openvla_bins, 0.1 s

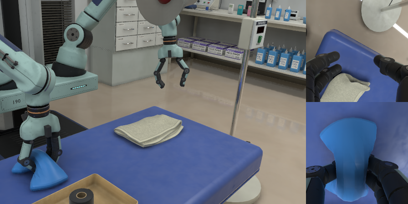R -332 197 955, -5 93 37, 67 -24 71, 0, tips 0 -18 174, 15 -2 176, -15 -2 176. L 88 -88 1451, 7 97 23, 99 -4 -14, 70, tips 0 47 176, 15 -45 178, -15 -45 178. Camera 569, 7 -93 -36

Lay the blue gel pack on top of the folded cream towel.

128 128 128 128 128 128 2 128 128 128 128 129 128 128 128 128 128 128 128 128 128 128 116 128 128 128 128 128 128 128 128 128
